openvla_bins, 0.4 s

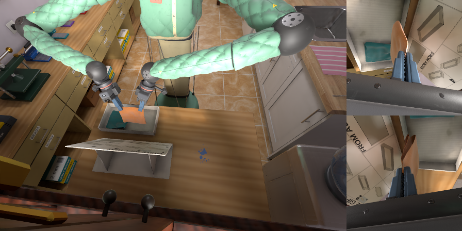R -275 -40 833, 35 78 51, 12 -58 80, 3. L -166 -37 821, -34 73 59, -13 59 -80, 3. Base. Camera 868, -5 -53 -85

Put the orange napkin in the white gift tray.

132 134 137 128 128 128 1 132 135 137 128 128 128 0 128 128 128
